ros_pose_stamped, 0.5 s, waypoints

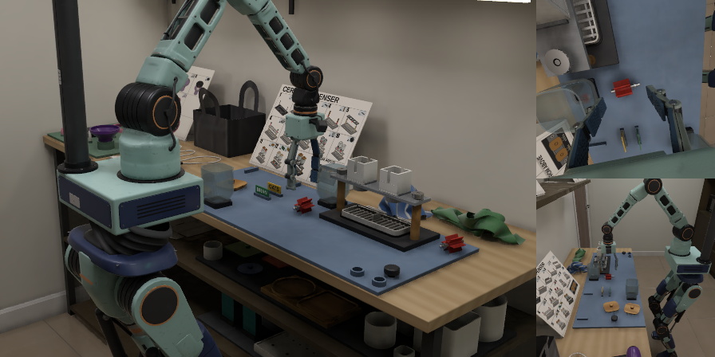R 511 14 106, -1 0 -100, -100 -7 1, 82. Base. Camera -706 -1271 669, 62 73 -30, 76 -64 1
pose: {position: {x: 0.5107, y: 0.0144, z: 0.1059}, orientation: {x: 0.732, y: -0.682, z: -0.002, w: 0.002}}
gripper: {position: 0.0819}
base: {forward: 0.0000, left: 0.0000, turn_left: 0.000}

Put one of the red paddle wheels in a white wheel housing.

pose: {position: {x: 0.5104, y: 0.0142, z: 0.0385}, orientation: {x: 0.732, y: -0.681, z: 0.000, w: 0.001}}
base: {forward: -0.0001, left: -0.0001, turn_left: 0.000}
